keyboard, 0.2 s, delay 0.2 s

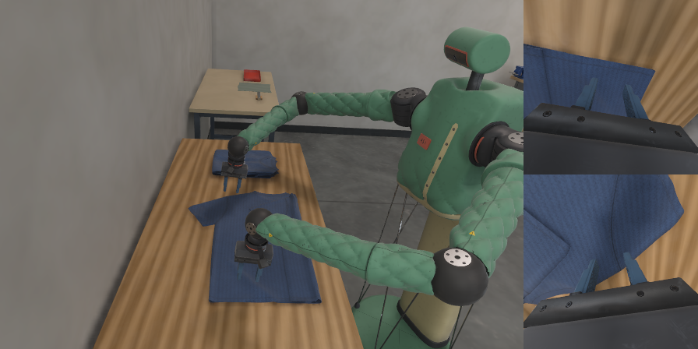R -84 819 1370, -11 99 -1, -99 -11 -5, 45. L 9 816 839, -12 99 0, -99 -12 -4, 46. Base. Camera 910, 3 47 88, 100 -6 0

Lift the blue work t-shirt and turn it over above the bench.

R> a35 r1 s10 l2 L> a28 r1 l2
